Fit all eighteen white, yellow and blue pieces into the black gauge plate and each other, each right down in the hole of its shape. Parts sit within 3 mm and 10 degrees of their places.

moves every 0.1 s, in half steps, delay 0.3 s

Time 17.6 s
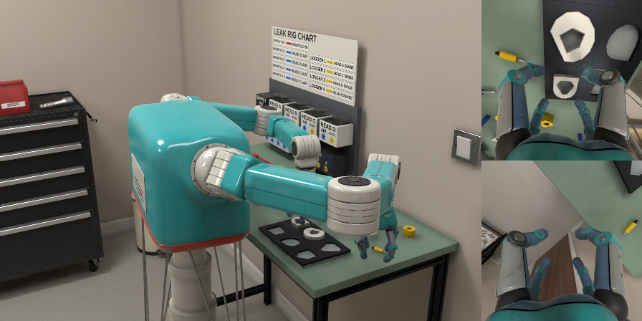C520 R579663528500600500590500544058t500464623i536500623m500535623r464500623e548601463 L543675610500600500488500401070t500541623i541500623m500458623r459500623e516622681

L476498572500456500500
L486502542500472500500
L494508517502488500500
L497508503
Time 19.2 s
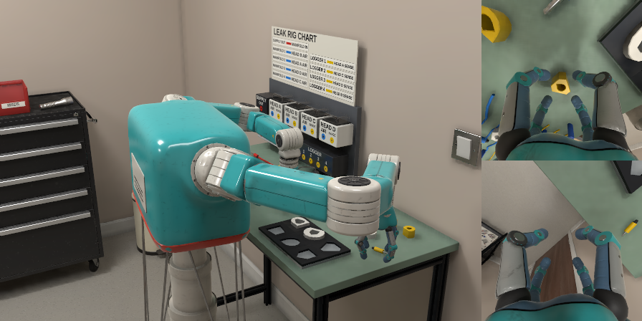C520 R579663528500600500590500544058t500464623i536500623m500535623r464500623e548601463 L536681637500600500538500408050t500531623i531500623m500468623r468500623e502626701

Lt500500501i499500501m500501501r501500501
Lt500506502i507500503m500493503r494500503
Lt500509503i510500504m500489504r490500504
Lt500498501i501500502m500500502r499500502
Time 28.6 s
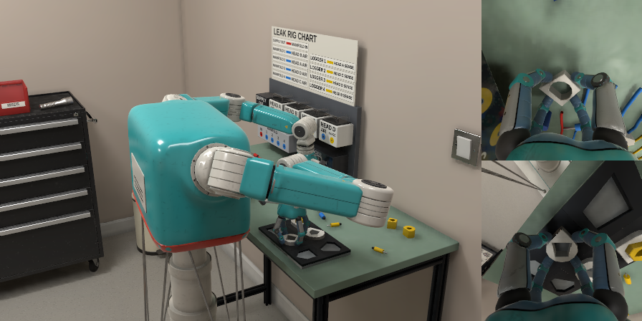C520 R533681579500600500590500544045t500470623i530500623m500529623r471500623e569625516 L557684682508600504477506403042t500527624i527500624m500472624r474500623e490619713

R499480498t500497500i503500500r497500500 L499472498t500484493i480500491m500523489r520500491
R500468500m500502500 L499454498r518500492
R511468505500496500500r498500500 L495446488500498500500t500486494
R531476510500492500500 L488452474500494500500
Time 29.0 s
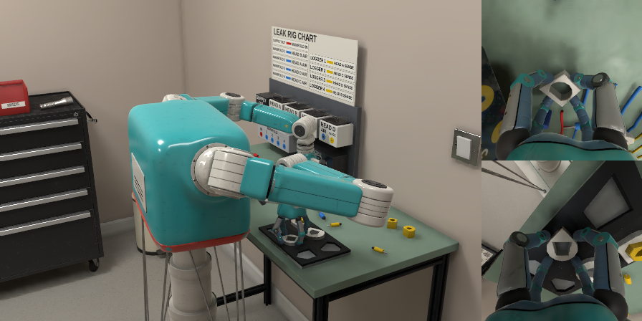C520 R533680579500600500590500544052t500467623i533500623m500532622r468500623e569624516 L557682682508600504477506403040t500526622i525500622m500473623r475500622e489618713

R559486519500484500500 L478470445500486500500
R582494526500480500500i501500501m500501501 L467488418500478502500
R597498532500478498500e503480497 L459500397500476502500
R605498534500476498500e503482503 L456500386500476500500
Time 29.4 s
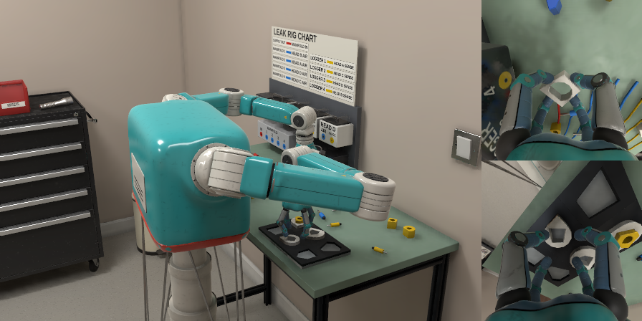C520 R540675581500600500587500550054t500466623i534500622m500533622r466500623e570620515 L555673676508600505482506402040t500526622i525500622m500473623r475500622e490614714

R605496534500476500500t500499500e503484511 L457498382498474500500
R603496532500476500500r499500501e502490517 L460496385498474500500
R605494534502476499500e501490529 L462494388500474500500
R606496536500476498500 L457498389500474502500
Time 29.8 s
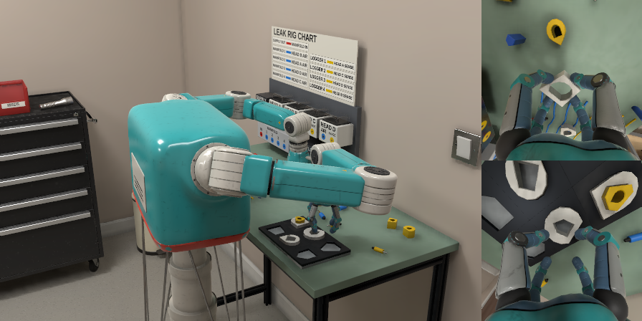C520 R562676588500600499577501564055t500466623i535500623m500534623r466500623e571616516 L545674653506600505500505400040t500526622i525500622m500473623r475500622e498617707

R607496535500476498500 L453500388500474502500
R607496535500476498500 L454498386500476500500
R603496534500476498500 L454496384500476500500
R597494532500478498500 L456496386500476500500e547504402
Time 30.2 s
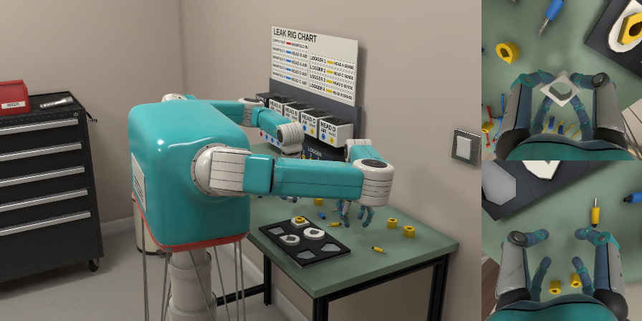C520 R586675595500600500565501576056t500465623i535500623m500534623r465500623e571615525 L536674629504600506519505402040t500526622i525500622m500473623r475500622e509622693

R582496526500480498500 L459496397500476500500e541486409
R565496522500482498500 L464498413500478498500e530488419
R538502513500488498500 L475506442500484500500
R513508507500494498500 L487512470498490500500
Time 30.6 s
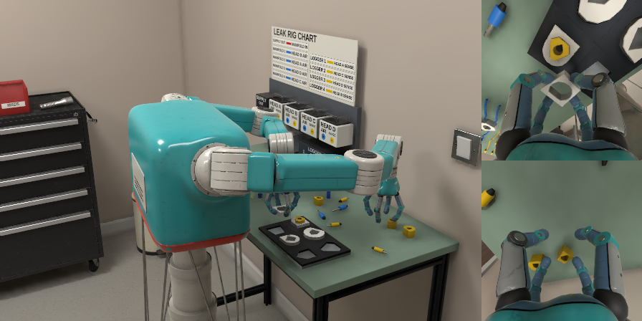C520 R607675602499600500551500586056t500465623i535500623m500534623r465500624e568614541 L527674605503600508536506407040t500526622i525500622m500473623r475500622e519622673

R501508502 L495516488
R498506500 L497518497
R498504500 L498512500500500500500
R498500500 L498504500
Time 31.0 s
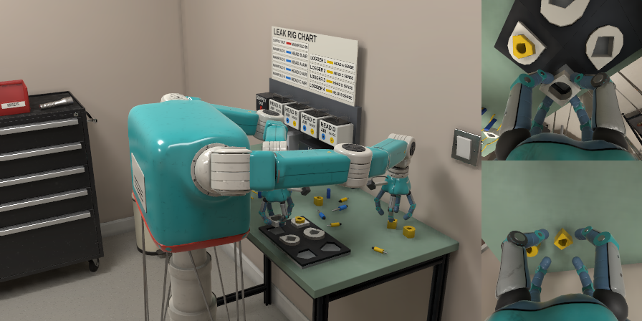C520 R612677604500600500546500589056t500465623i535500623m500534623r465500624e565615549 L523676596503600508544505410040t500526622i525500622m500473623r475500622e521624665

hold
hold
R496504501t500503501i496500500m500496500r504500500 L500502500
R495512503500502500500t500504501i494500500m500494500r506500500 L500506500
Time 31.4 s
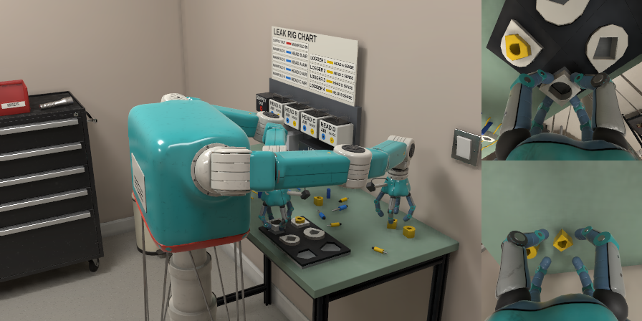C520 R612677604500600500546500589056t500465623i535500623m500534623r465500624e565616549 L523678596503600508544505410040t500526622i525500622m500473623r475500622e520625665

R496514501t500505500 L500508500502500499500
R498512500t500506500i494500500m500494500r506500500 L498508500
R498508500t500503499i497500499m500497499r504500499 L498508500
R498504501t500508497i489500496m500489496r511500496 L498510500
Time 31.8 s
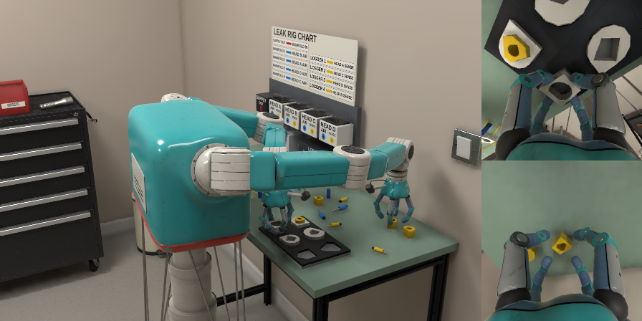C520 R612680604500600500547500588048t500469624i530500623m500530623r470500624e564617550 L524680596503600508544506410040t500526622i525500622m500473623r475500622e520625664

Rt500503499i496500499m500496499r504500499
R498498500t500508498i489500497m500489497r511500497
Rt500499502i503500502m500503502r497500502
Rm500504502 Lm500523489r517499493
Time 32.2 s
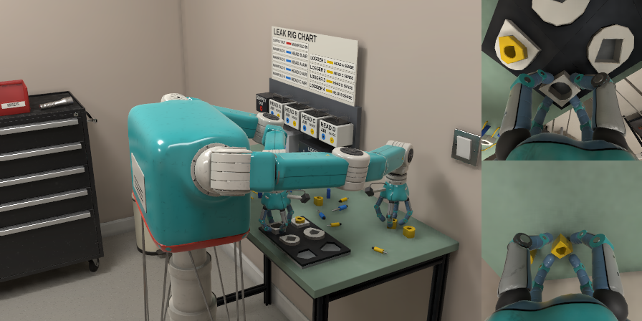C520 R612682604500600500547500588033t500476622i523500621m500522621r478500621e564618550 L524681596504600508544505410039t500525622i525500622m500473623r475500622e520626664

Rr494500502
Rt500498500 L498500501
L498494501
L498490501
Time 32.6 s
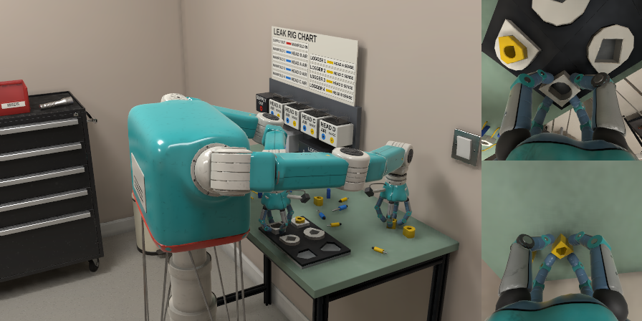C520 R612682604500600500547500588035t500475623i524500623m500524623r476500623e564618550 L524681596504600508544505410039t500525622i525500622m500473623r475500622e520626664

L498488501
L498490500
hold
hold
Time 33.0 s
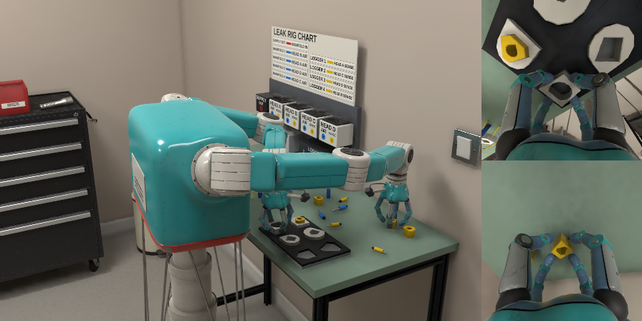C520 R612682604500600500547500588038t500474623i525500623m500525623r475500623e564618550 L523680597504600508544506410040t500526622i525500622m500473623r475500622e520625664

hold
L500500498
L500502498500498500500
L499504498
L499506498i481499491r516499493
L499508498
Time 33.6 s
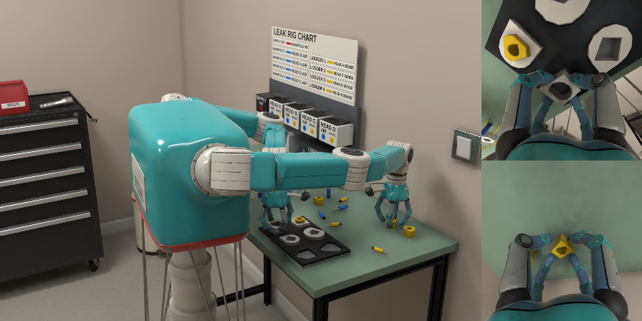C520 R612682604500600500547500588038t500474623i525500623m500525623r475500623e564618550 L524680596504600509544506410040t500526622i525500622m500473623r475500622e520625664

L500508500
hold
hold
R500498498t500508500i492500500m500491500r508500500 L498500500t500493498i490499497m500512496r509499498
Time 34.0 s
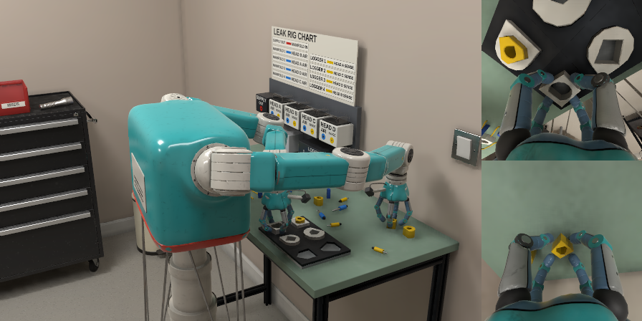C520 R612681604500600500547500588038t500474623i525500623m500525623r475500623e564618550 L524681596504600508545506411040t500526622i525500622m500473623r475500622e520626664

R501498496t500511500i488500500m500488500r512500500 L498496500t500500501i500500501m500501500r501500500
Rt500512500i488500500m500487500r512500500 L498494500t500501500i501500500m500499500r499500500
Rt500504500i496500499m500496499r504500499 Lt500502500i502500500m500497500r498500500
R498494500t500505497i490500495m500490495r509500495 Lt500503499i503500499m500497499r497500499
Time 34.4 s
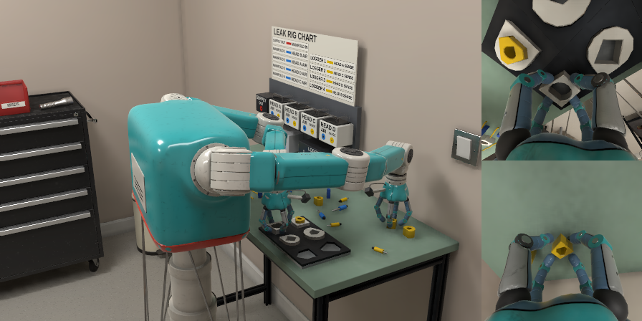C520 R612682604500600500547500588031t500478623i523500623m500522624r477500623e564618550 L524681596504600508545506411040t500526622i526500622m500472623r475500622e520626664

R498490500t500511493i482500489m500481488r518500489 L498492500m500497500r497500500
R500472500t500515491i477500486m500477486r522500487 L498478501
R498454500t500514492i478500487 L497466503t500502500i503500500r497500500
R487450495m500479487 L495462513500498500500t500502501i503500501r497500501
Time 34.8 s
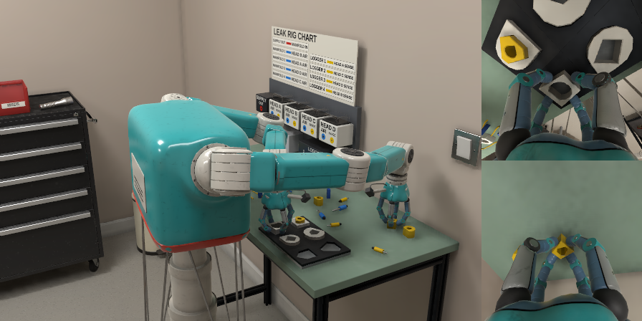C520 R612682604500600500547500588020t500484623i517500623m500516623r483500623e564618550 L524681596504600509545506411046t500529622i528500622m500469623r472500622e520625664

R472458489 L491468529498494500500t500502501i503500501m500499500r497500501
R449474483500496500500e524482438 L487480552498490500500t500502501
R427492478500494500500e522490427 L482492572498486500500
R406498471500494500500e517502422 L478496589498484500500i501500500r499500500
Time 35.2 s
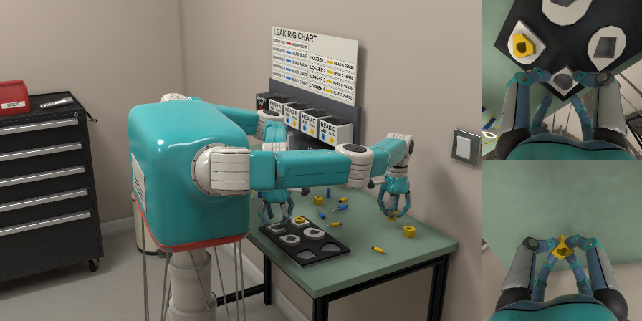C520 R610673603500600500547500588018t500484622i517500623m500516623r484500622e567613544 L523674598504600508546506411050t500531622i531500623m500468623r469500622e520622667

R389498466500494502500e512506427 L472498604498484500500
R378496462500492502500e508502434 L469498616498482501500
R375498455500492502500 L466498621498482501500
R376498453500492500500 L468496620500482500500
